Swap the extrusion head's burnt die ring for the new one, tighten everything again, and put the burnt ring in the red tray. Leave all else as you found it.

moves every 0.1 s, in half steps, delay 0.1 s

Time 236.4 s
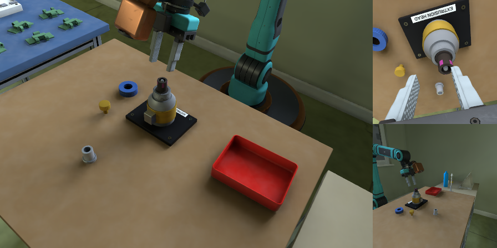C546 R490603395479594474579500438045

R497556476
R492540488
R494524493
R497514497499500498460
R499506498500500500460
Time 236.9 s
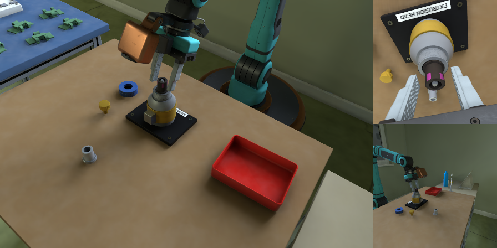C546 R490613390479594472580500439039

R500502500500500500461
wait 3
R501480502
R502460501
R506430498500498500500
R518414491500496500500
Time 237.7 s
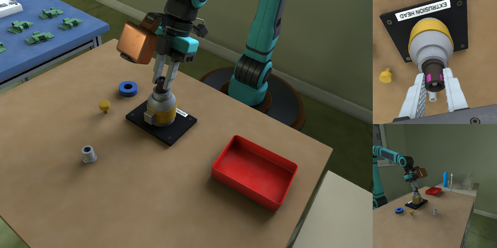C546 R490610390479594472580500439024

R548422465500488500500
R586444436500480500500
R615474413500474500500
R630494403500472500500
R634512401499472498500
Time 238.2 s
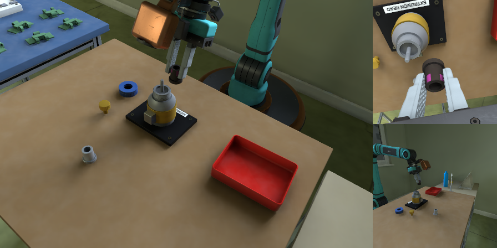C546 R500598382481594471585501447024

R634522401498472499500
R632534402498472499500
R631544405498472499500
R628558408499474498500
R619570414499476498500
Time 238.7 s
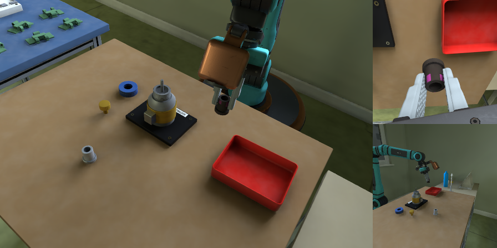C546 R526603362487594468593501464024

R600578428499480498500
R580584444499484498500
R552580464
R531570479498494499500
R514546492
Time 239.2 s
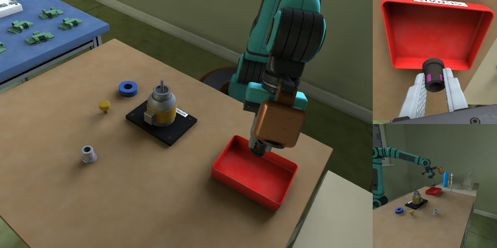C546 R546620346492594467597500477024

hold
R502506501500500500500
R501500502
hold
hold
